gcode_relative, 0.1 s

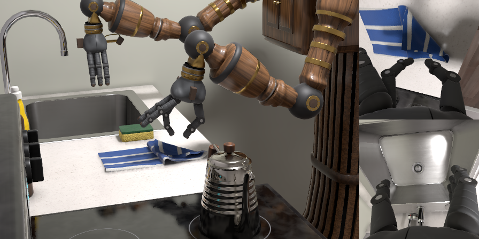R 699 -237 130, 0 0 -100, 0 100 0, 126, tips 0 -75 145, 23 74 147, 0 74 147, -23 74 147. L 554 265 77, 25 -3 -97, -97 7 -25, 23, tips 0 21 145, 23 -103 129, 0 -19 146, -23 -102 129. Camera 938 1718 570, -25 -92 -29, -96 27 -3

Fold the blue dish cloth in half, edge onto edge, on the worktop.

T2 G91 G1 X13.8 Y-2.6 Z-3.5 A0.0 B1.7 C4.1 S24.4
